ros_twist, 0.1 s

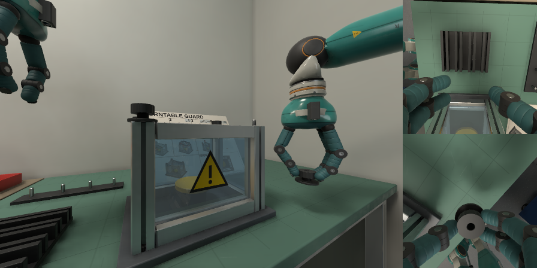R 388 -316 94, 0 0 -100, -64 -77 0, 23, tips 0 -21 145, 12 20 147, -12 18 146. L 448 172 237, 0 0 -100, 99 13 0, 43, tips 0 31 145, 12 -30 146, -12 -30 146. Base. Head -17 0. Camera 186 -27 170, 96 -30 0, -30 -96 0

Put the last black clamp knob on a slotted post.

right_twist: {linear: {x: -0.011, y: -0.020, z: 0.070}, angular: {x: 0.00, y: 0.00, z: 0.74}}
right_gripper: {position: 0.008}
right_thumb: {thumb_x: 0.000, thumb_y: 0.000, thumb_z: 0.000}
right_index: {index_x: 0.000, index_y: 0.000, index_z: 0.000}
right_middle: {middle_x: 0.000, middle_y: 0.000, middle_z: 0.000}
left_twist: {linear: {x: 0.000, y: 0.000, z: 0.000}, angular: {x: 0.00, y: 0.00, z: 0.00}}
left_gripper: {position: 0.044}
left_thumb: {thumb_x: 0.000, thumb_y: 0.000, thumb_z: 0.000}
left_index: {index_x: 0.000, index_y: 0.000, index_z: 0.000}
left_middle: {middle_x: 0.000, middle_y: 0.000, middle_z: 0.000}
cmd_vel: {linear: {x: 0.000, y: 0.000}, angular: {z: 0.00}}
head: {pan: 0.00, tilt: 0.00}
